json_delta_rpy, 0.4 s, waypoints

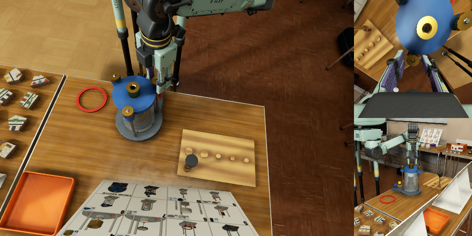R 547 87 988, 0 0 -100, -66 -75 0, 42. Base. Camera 883 134 1457, -43 4 -90, -8 99 8

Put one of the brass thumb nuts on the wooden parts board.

{"arm": {"position": {"x": -0.1, "y": 0.3, "z": 0.1}, "rotation": {"roll": 0.0, "pitch": -0.1, "yaw": -0.6}, "grip": 0.17}, "base": {"forward": -0.1, "left": 0.1, "turn_left": 0.0}}
